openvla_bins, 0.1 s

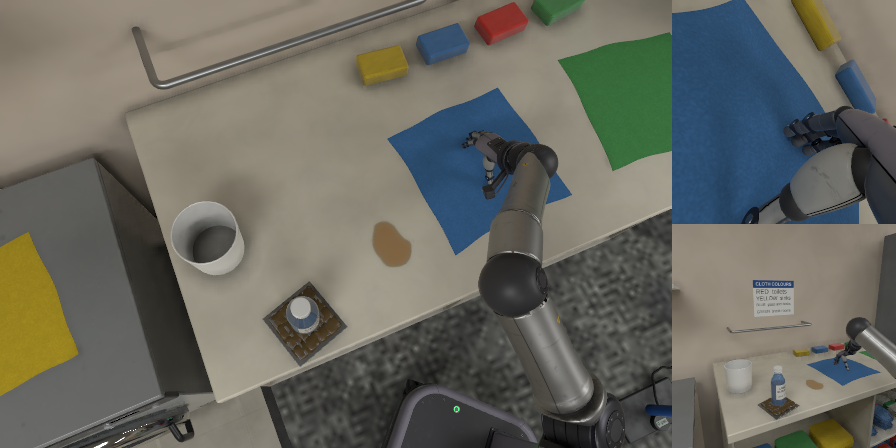R 313 -135 1067, 3 29 96, -44 -86 27, 81, tips 13 -11 103, 18 89 104, 3 90 105, -11 90 102. Camera 1877, 1 -32 -95

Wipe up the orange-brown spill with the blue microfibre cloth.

128 129 129 128 128 128 255 128 128 128 128 128 128 128 128 128 128 128 128
